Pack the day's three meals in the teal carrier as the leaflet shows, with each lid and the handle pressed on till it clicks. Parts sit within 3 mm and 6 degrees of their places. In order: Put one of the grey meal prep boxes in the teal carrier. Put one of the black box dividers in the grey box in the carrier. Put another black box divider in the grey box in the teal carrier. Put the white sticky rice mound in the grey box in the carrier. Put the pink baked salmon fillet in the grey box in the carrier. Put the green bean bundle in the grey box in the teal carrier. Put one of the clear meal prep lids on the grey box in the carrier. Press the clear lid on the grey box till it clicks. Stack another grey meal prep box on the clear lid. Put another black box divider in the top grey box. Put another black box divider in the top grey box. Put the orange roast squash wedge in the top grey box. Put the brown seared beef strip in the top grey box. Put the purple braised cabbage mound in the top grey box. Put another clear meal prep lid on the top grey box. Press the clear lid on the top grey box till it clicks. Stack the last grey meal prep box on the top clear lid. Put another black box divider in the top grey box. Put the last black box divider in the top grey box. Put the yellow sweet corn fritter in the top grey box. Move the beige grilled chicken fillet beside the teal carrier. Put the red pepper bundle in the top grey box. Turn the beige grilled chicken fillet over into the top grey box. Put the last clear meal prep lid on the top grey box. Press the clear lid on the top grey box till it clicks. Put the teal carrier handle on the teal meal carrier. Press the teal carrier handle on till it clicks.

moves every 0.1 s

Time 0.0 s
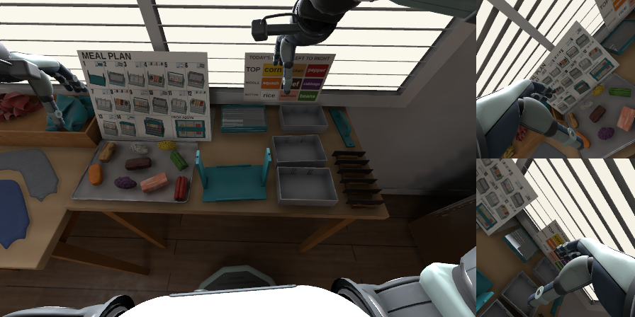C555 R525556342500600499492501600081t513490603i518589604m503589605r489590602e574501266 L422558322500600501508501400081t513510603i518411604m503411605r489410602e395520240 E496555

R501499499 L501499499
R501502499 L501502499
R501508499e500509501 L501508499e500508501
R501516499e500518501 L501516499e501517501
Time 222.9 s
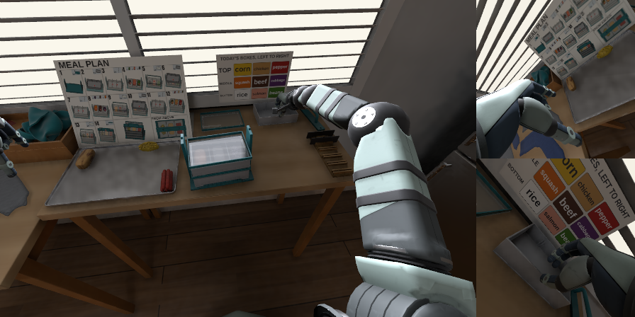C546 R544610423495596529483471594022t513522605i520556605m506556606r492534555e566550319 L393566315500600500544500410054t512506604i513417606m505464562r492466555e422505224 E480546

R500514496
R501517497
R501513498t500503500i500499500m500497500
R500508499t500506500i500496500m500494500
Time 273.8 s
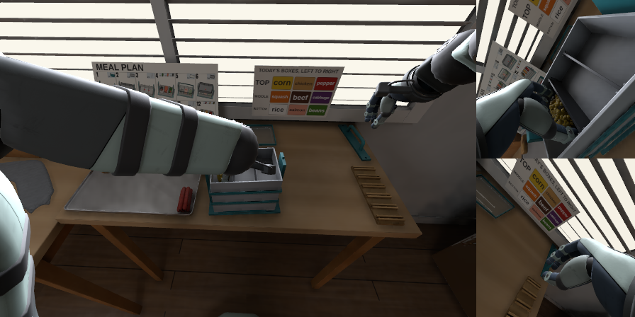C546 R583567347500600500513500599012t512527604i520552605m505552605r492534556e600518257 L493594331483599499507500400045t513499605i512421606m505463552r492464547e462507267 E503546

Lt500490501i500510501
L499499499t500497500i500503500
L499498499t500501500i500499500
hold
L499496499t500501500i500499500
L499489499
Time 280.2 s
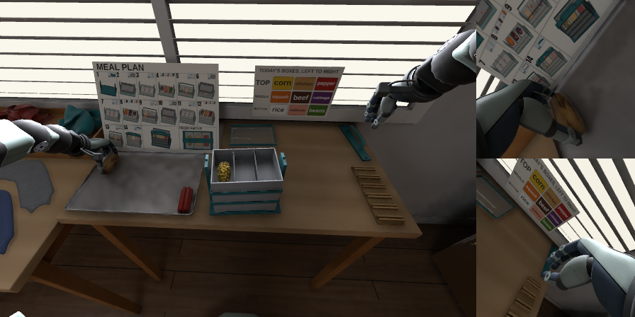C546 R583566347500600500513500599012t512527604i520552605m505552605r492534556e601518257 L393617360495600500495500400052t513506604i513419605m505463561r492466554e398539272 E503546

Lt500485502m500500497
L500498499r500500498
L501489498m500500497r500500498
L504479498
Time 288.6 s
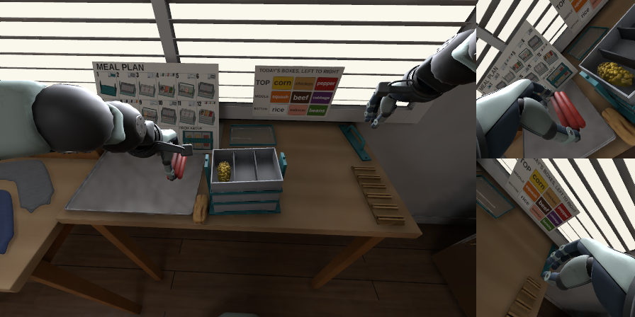C546 R583566347500600500513500599012t512527604i520552605m505552605r492534556e601518257 L467578326505600501505501400049t513502604i512418606m505463553r492465548e416512259 E503546

L539470503e530491515
L549485503e542488515
L553498504500500500500
L553507504
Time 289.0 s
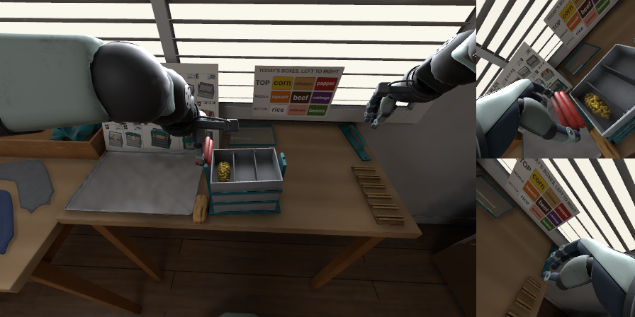C546 R583567347500600500513500599012t512527604i520552605m505552605r492534556e600518257 L486571328505600500505500400049t513502604i512418606m505462552r492464547e431508266 E503546

L552511504
L551511504
L550511504500500499500
L550511504
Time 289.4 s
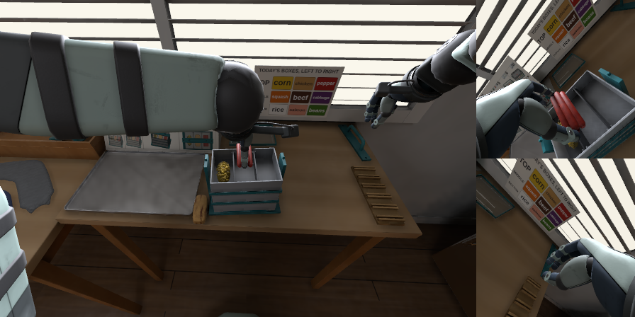C546 R583567347500600500513500599012t512527604i520552605m505552605r492534556e600518257 L508576331505600500506500400049t513502604i512418606m505462552r492464547e453509272 E503546

L541513503
L525516501
L510513500
L501506500
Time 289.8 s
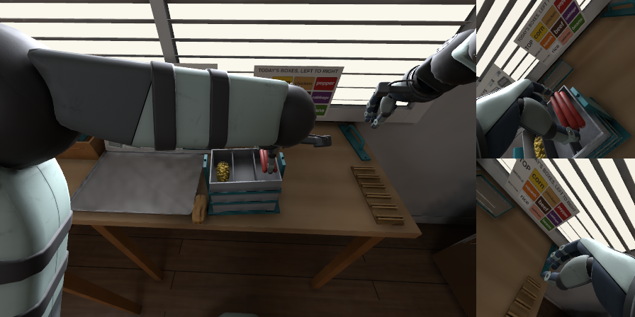C546 R583567347500600500513500599012t512527604i520552605m505552605r492534556e600518257 L521582332505600500506500400049t513502604i512418606m505462552r492464547e464512275 E503546

hold
hold
hold
L498506499500499500500
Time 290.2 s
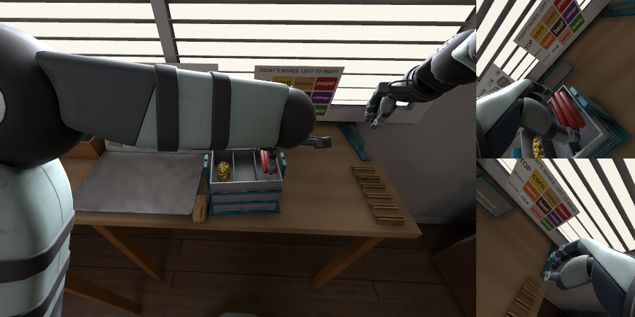C546 R583567346500600500513500599012t512527604i520552605m505552605r492534556e600518257 L521582332505600500505500400049t513502604i512418606m505462552r492464547e465513275 E503546

L496513499
L496518499
L498518499e500509511
L499516499
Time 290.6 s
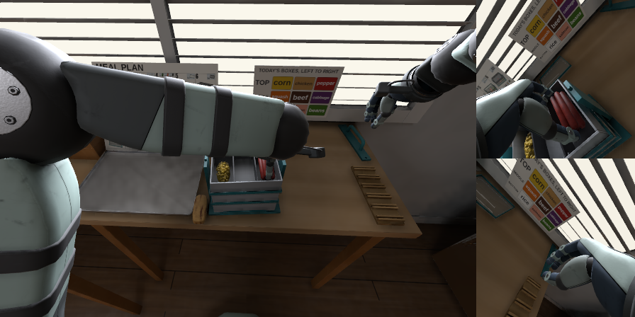C546 R583567347500600500513500599012t512527604i520552605m505552605r492534556e600518257 L520589332505600500506500400049t513502604i512418606m505462552r492464547e465515278 E503546

L499511499
L499505498
L499501498
hold
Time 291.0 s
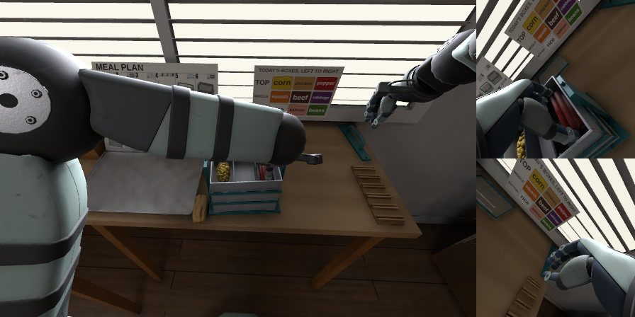C546 R583567346500600500513500599012t512527604i520552605m505552605r492534556e600518257 L520592332505600500506500400049t513502604i512418606m505462552r492464547e465516279 E503546

hold
hold
Rt500495501i500506501m500497498
Rt500484502i498518502m499488488
Rt500472501i496529501m499485474
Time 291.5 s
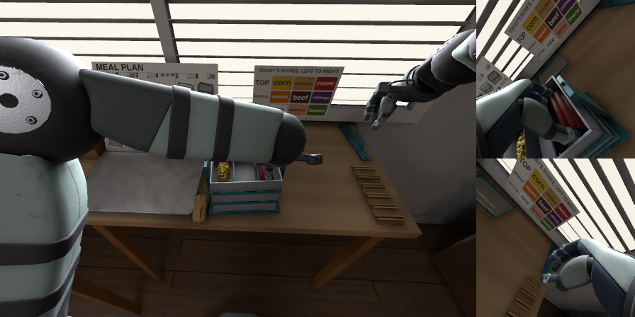C546 R583567347500600500513500599023t512519606i519563607m505544598r492534556e600518257 L520592332505600500506500400049t513502604i512418606m505462552r492464547e465516280 E503546

Rt501468498i496530498m499489465
Rt501476497i495520496m501496474 Lt499485501i501512501
Rm501499486
Rm501499495
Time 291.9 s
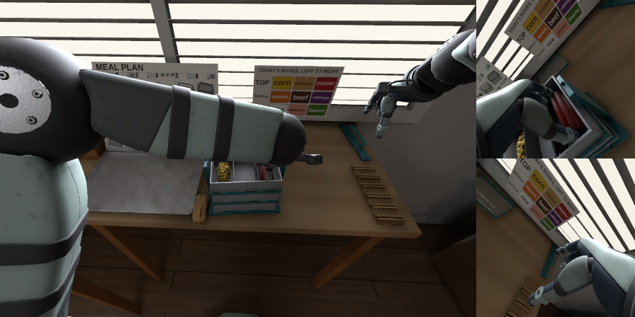C546 R583567347500600500513500599058t513490604i514586605m505536566r492534556e600518257 L520592332505600500506500400049t512501605i513418605m505462552r492464547e465516280 E503546

Ri499503499m500500496
Rm500501497
hold
hold
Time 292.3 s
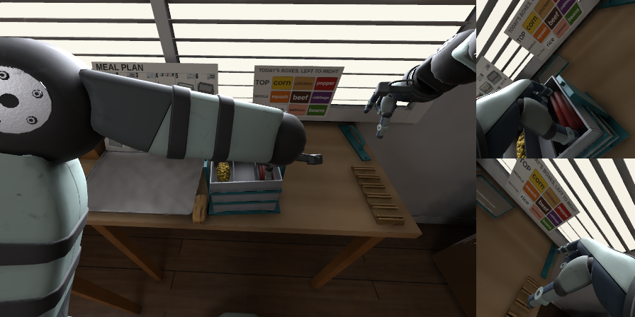C546 R583567347500600500513500599061t513490603i513589604m505537563r492534556e600518257 L520592332505600500506500400049t512501605i513418605m505462552r492464547e465516280 E503546

R489500496502496498500t500505501i500499500 L499499500t501487501i500511502
R478502492503491496500t500508501i500496501 Lt500494501i500505501
R469503488505487494500t499511501i499493501 L499498499t500501500i500501500
R463504486506485494500t499511500i499491501 L499496498i500499500
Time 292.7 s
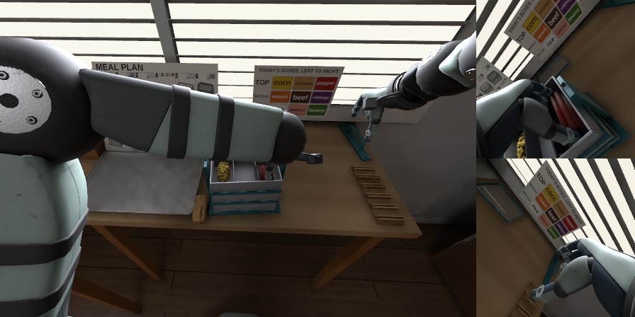C546 R573568343506600506498494600049t513499605i513583605m505537563r492534556e601517255 L520592332505600500506499400051t512503604i513417605m505462552r492464547e465516279 E503546

R460504485506484493500t500511500i500489500 L499489498
R460504485505483493500t500505500i500489500 L499481499t500501500i500499500
R460504485505483493500t500505500i500495500 L498473500t500502500i500499500
R460505486506484493500i500496500e498500504 L496469500500500498500
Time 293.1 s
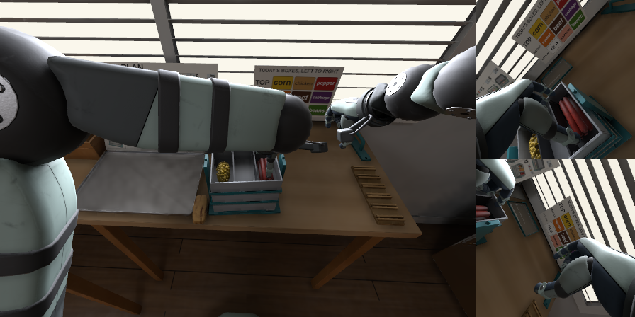C546 R557570337514598517473487595035t513507605i513572605m505537563r492534556e600516253 L520583332506600500506500400054t511505604i513415605m505462552r492464547e464514277 E503546

R460505486506484493500t500504500i500497500m500500499e497500506 L486473502500499493500t501504499i500497499m500501504r500501503
R461506486506483493500t500507500i500493500m500500498r500500498e495499506 L474480505499497487500t501506499i500496499m500502506r500501504
R459505486506483493500t500501500i500498500m500499500r499500500e495500510 L466489508498496483500t501505499i500497499m500501507r500500505
R459505485506483493500m500500501r500500501e493500512 L464495508498496482500m500500505r500501505
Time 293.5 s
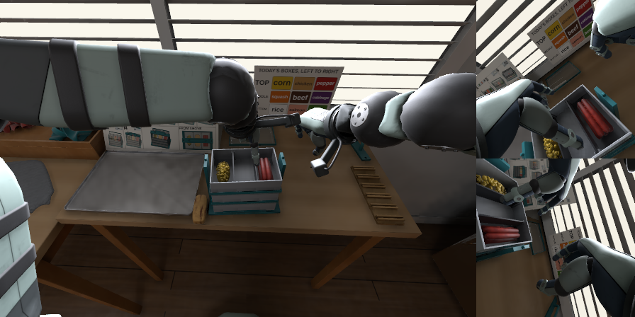C546 R540572332518594530449483584028t512512605i513567605m505536562r491534555e598516256 L510576335525597499510497401060t512510603i513411604m505464559r492465551e448512276 E503546

R461505485506483493500m500500501r500500501e489497510 L465497508498497482500m500500504r500501504
R462505485506484493500e485495508 L467497507498497482500r500501503
R462505485506484493500e482494508 L466498506499496482500m500500502
R461505485505483493500e481493509 L466498507499496482500r500500501
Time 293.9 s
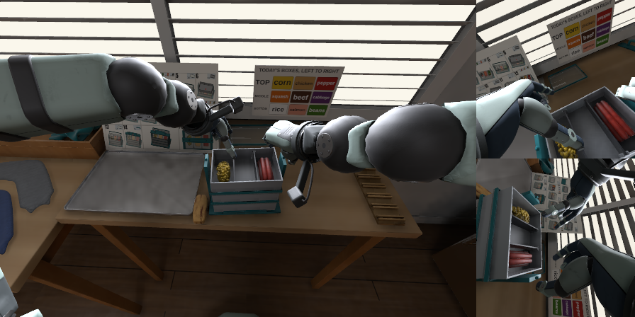C546 R524574326518589542428483568030t512510604i513569605m505537563r492534556e592513259 L497574338550587500514492401061t513511603i513411604m505464562r492466555e423519276 E503546

R461505486505483493500 L466497507498497482500
R462506486506483493500 L466498508498497482500
R462506485506483493500 L466498507498496482500
R463505485506484493500 L467498507498496482500
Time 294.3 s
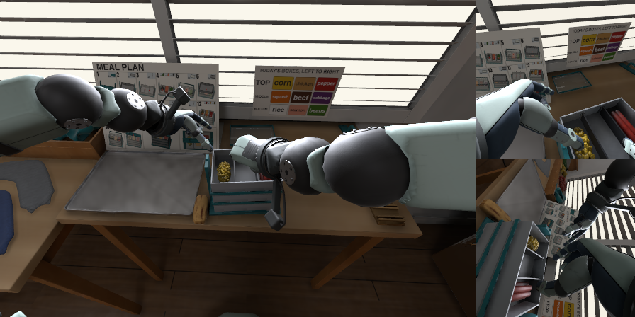C546 R508577320515583554412486546030t512510604i513569605m505537563r492534556e583510262 L483573342571570501516485402061t513511603i513411604m505463562r492466555e403532271 E503546

R463505485506484494500 L468498507498497482500
R463506486505483494500 L468498507498497482500
R463509486505483493500 L468498507499496482500
R465514486506484493500e473503515 L468499508499496483500
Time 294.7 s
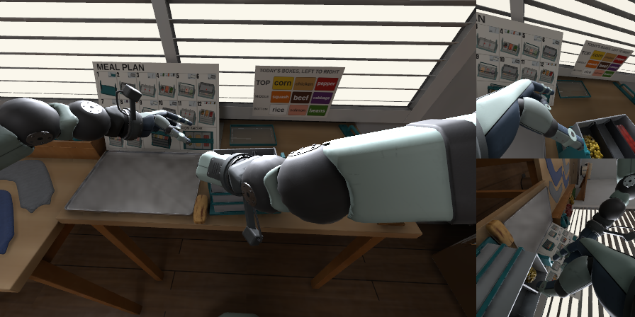C546 R491580314509577564403493522030t512510604i513569605m505537563r492534556e572508265 L469572345587549504516479404061t513511603i513411604m505463562r492466555e390545264 E503546

R467523487506485494500 L468499507498497483500
R471532489505486495500 L469498507498497482500
R477539491504489496500 L470498507498496482500
R484543493503492497500 L470499507498496482500
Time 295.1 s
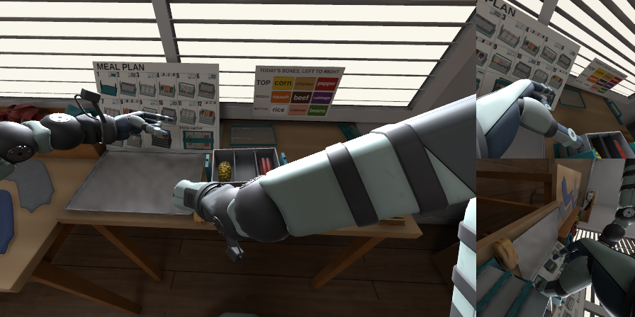C546 R479595310502571570400499504030t512510604i513569605m505537563r492534556e558512273 L456571348597524508514472405061t513511603i513411604m505463562r492466555e384557257 E503546

R491544495501495498500 L470498507499496482500
R496542497501497499500 L469498507499496482500
R499535498 L470499507498497482500
R500527499e490520517 L472499506498497483500
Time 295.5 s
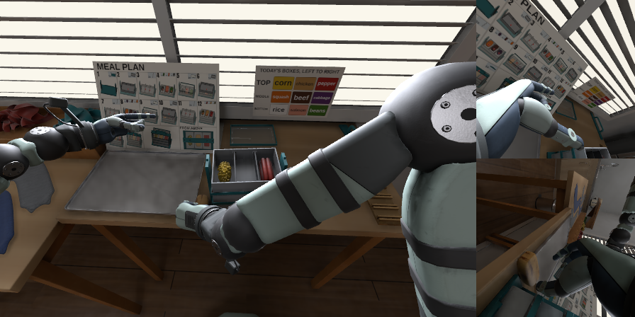C546 R477611309500570571400501500030t512510604i513569605m505537563r492534556e548521282 L442570352599498512511467406061t513511603i513411604m505463562r492466555e381564252 E503546

R501515499e496513511 L478498504499497487500
L484498503500498491500
L493498501500499495500
hold
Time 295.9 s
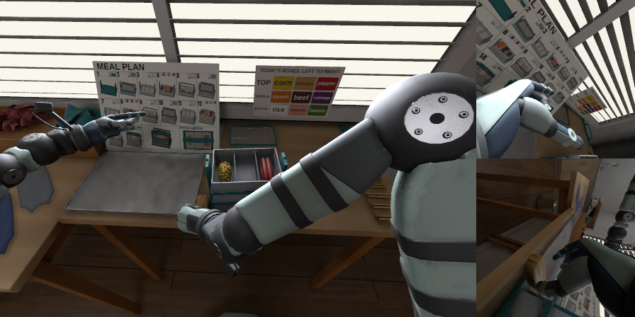C546 R477614309500570571400500500030t512510604i513569605m505537563r492534556e547524285 L436569353598486515509465407061t513511603i513411604m505463562r492466555e380566251 E503546

hold
R500499499
hold
hold
L502499498
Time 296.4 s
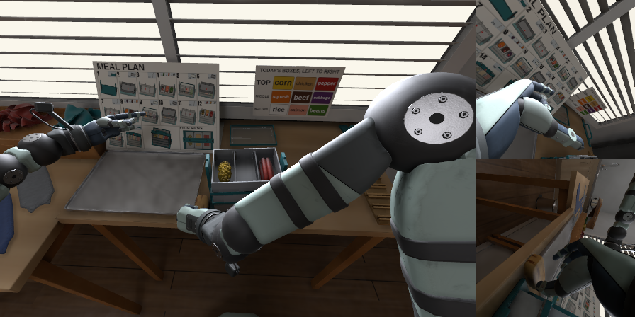C546 R477614309500570571400500500030t512510604i513569605m505537563r492534556e547524284 L436569353598486515509465407061t513511603i513411604m505463562r492466555e380566251 E503546

L503498498
L502498498
hold
hold
R501504505500501500500
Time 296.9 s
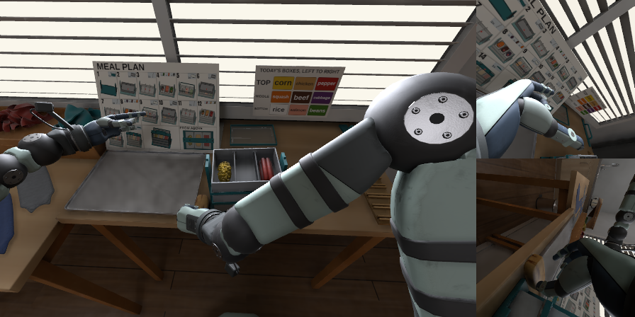C546 R477614309500570571400500500030t512510604i513569605m505537563r492534556e546524284 L437569353598486515509465407061t513511603i513411604m505463562r492466555e380566251 E503546

R500508510500503500500
R500510511
R501509509
R502507507
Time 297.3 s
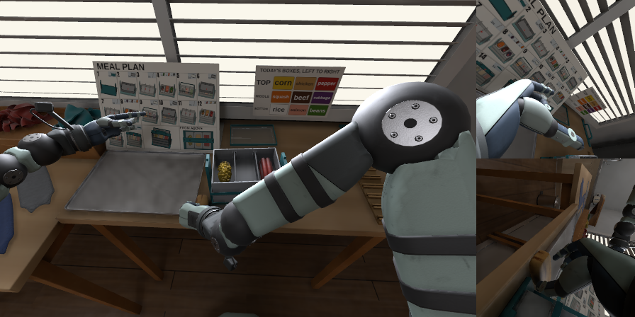C546 R477618314502571571400501502030t512510604i513569605m505537563r492534556e546527287 L437569353598486515509465407061t513511603i513411604m505463562r492466555e380566250 E503546

R502505506t500502500i500498500
R501504504t500505500i500495500
Rt500505500
R501500500t500505500i500495500
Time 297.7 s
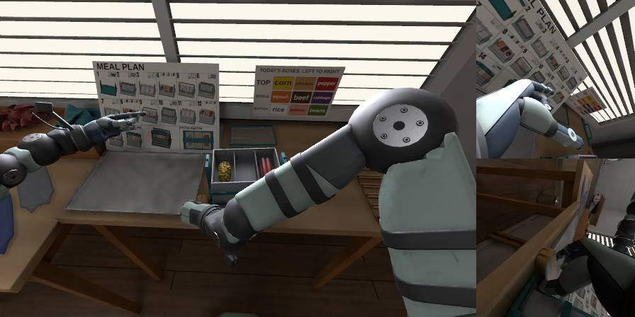C546 R477620316502571571400500502025t512513605i513565605m505537563r492534556e546529289 L437569353598486515509465407061t513511603i513411604m505463562r492466555e380566250 E503546

Rt500504500i500495500
Rt500504500i500495500
R501500499t500504500i500495500
Rt500501500i500499500
Rt501505499i501494499m500500499r500500499
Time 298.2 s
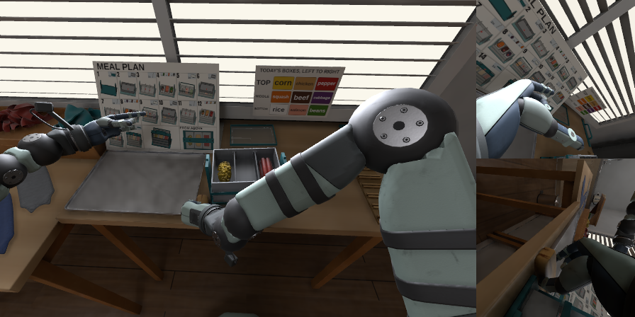C546 R477620316502570571400500502020t512517605i512562606m505537562r492534556e546529289 L437569353598486515509465407061t513511603i513411604m505463562r492466555e380567251 E503546

Rt501510498i502489498m500500497r500500497
Rt501513497i502487497
R501499499m500500497
R501495499t501512498i501486497m500500497r500500498
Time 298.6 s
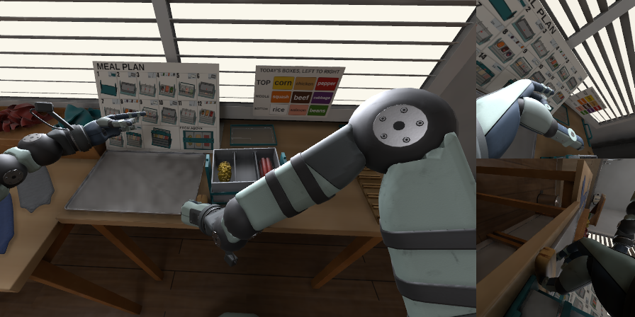C546 R477620316502571571400500502018t512519604i513561605m505537559r492534553e546529289 L437569353598486515509465407061t513511603i513411604m505463562r492466555e380566251 E503546

R500489499t501510498i501487497r500500498
R496483500t501506499i501492498m500500497r500500498
R491480502t501505499i501494499r500500498
R487478504t501506499m500500498r500501498
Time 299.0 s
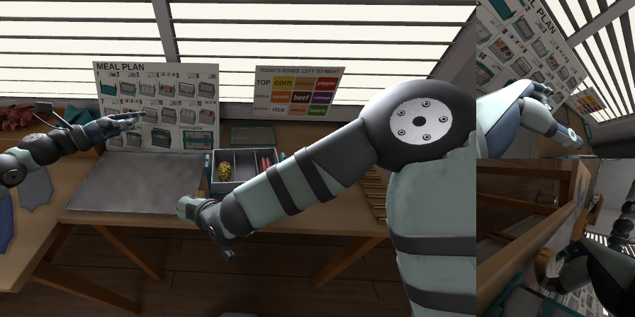C546 R475614317502571571400501502019t513518604i513560605m505537556r492534551e546525286 L437569353598486515509465407061t513511603i513411604m505463562r492466555e380566251 E503546

R484476506t501508499i501492499m500501498
R484473509t500510498i501490498r500501498
R485470512t500511498i501489498m500501498e501494495
R488466517t500512497i501488497r500501498
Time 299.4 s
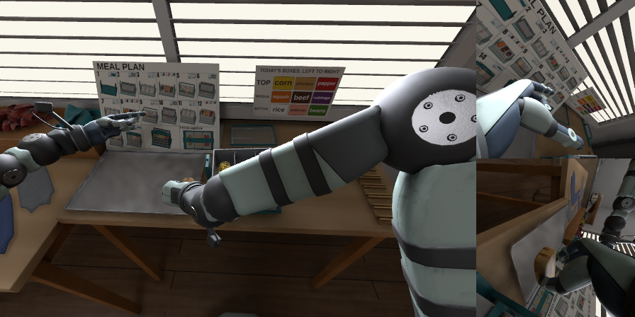C546 R468603321502571571400501502019t513518604i513560605m505538554r492535548e546522282 L437569353598486515509465407061t513511603i513411604m505463562r492466555e380566251 E503546

R490465520500501502500t501513497i502487497
R491465520498501506500r500501499
R493468520497501509500
R498476517497501512500i501487497
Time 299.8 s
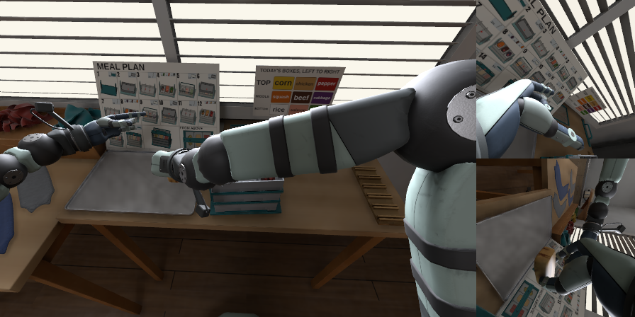C546 R463589330498572569400494504018t513518604i513560605m505538553r492536547e550520282 L437569353598486515509465407061t513511603i513411604m505463562r492466555e380566251 E503546

R502484513496501515500
R504488511496502516500
R503490510496502516500
R502490510495502516500
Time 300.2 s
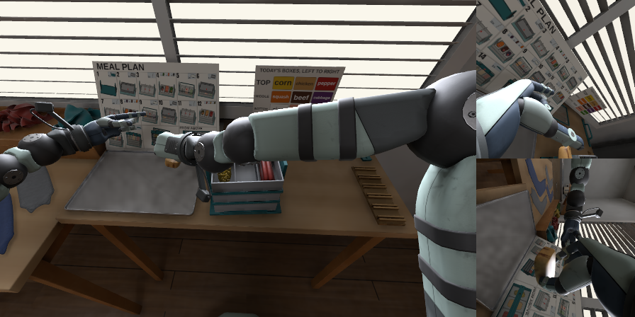C546 R463583335483575564404472508018t513518604i513560605m505538553r492536547e558524286 L437569353598486515509465407061t513511603i513411604m505463562r492466555e380566250 E503546

R503489510495501516500e519517513
R503489510496501515500e518518512
R504489510496502515500
R503489510496502516500
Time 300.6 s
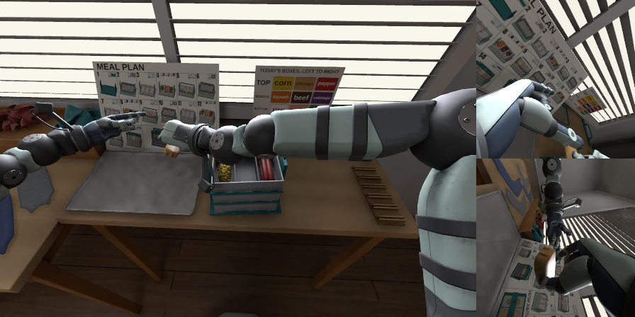C546 R464579340468574560413452513018t513518604i513560605m505538553r492536547e566531290 L436569353598486515509465407061t513511603i513411604m505463562r492466555e380567250 E503546

R502489510496502516500t500508499i501491498
R503490510495501516500t500505499i500494499
R503489510495501516500m500500501r500500501
R503490510496502515500r500499502
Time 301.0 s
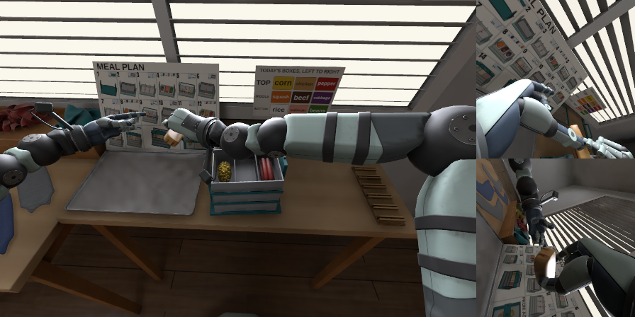C546 R464575345453569555427434519019t513517604i512560605m505538553r492536547e571538294 L436569353598486515509465407061t513511603i513411604m505463562r492466555e380567250 E503546

R503490510496502515500m500499502
R503490509496502516500t501508499i502493499
R503490510496502516500t501509499i502492499m500499500 L502499499
R503490510495502516500t501511498i502491498m500501499r500501499e503523508 L510497500
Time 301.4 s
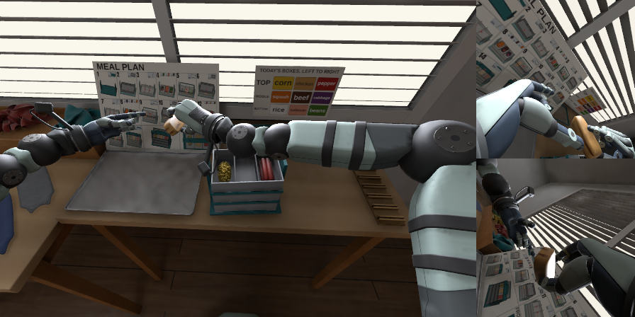C546 R464571350440560553444421526019t513518604i513560605m505537555r492535549e574545296 L436569353598486515509465407061t513511603i513411604m505463562r492466555e380567250 E503546

R503490510495501516500t501512498i501489498m500501498 L518495502
R504490510496501515500t501513497i501488497r500501498 L523493503
R503490509496502515500i501487497 L525492503
R502492507497502513500 L522493502
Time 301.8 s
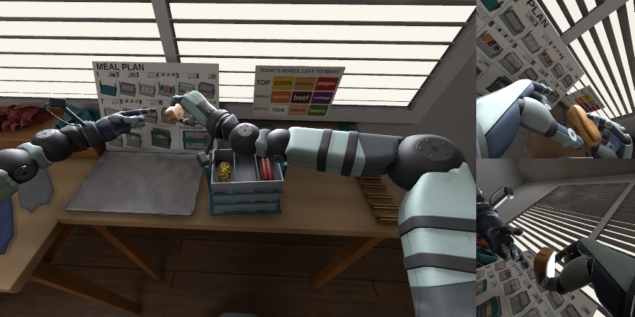C546 R465566355429549550464413534018t513518604i513560605m505538553r492536547e574553299 L445567355598486515509465407061t513511603i513411604m505463562r492466555e381564254 E503546

R501494505498501510500 L519494502
R501496502 L511496501
R501498500499500502500 L505498499
L501499498
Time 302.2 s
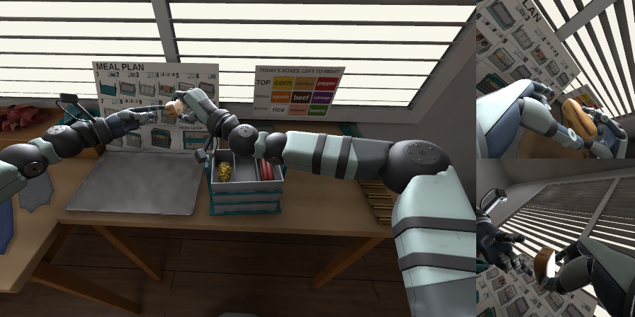C546 R465565356425544550472411537018t513518604i512559605m505538553r492536547e573556300 L450566356598486515509465407061t513511603i513411604m505463562r492466555e382563256 E503546

hold
hold
hold
R502499498
hold
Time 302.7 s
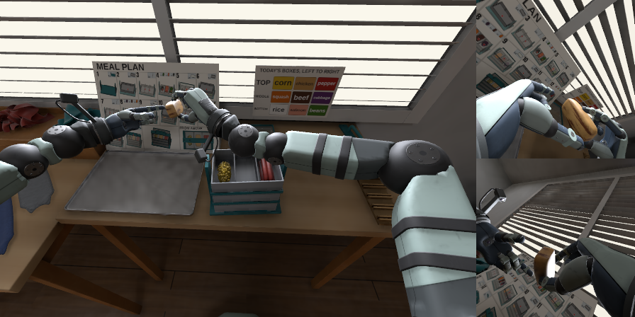C546 R465565356425544550472411537018t513518604i512559605m505538553r492536547e574556300 L450566356598486515509465407061t513511603i513411604m505463562r492466555e382563256 E503546

hold
hold
L509499497500500499500
L517499496500500498500
R502499499 L520498497
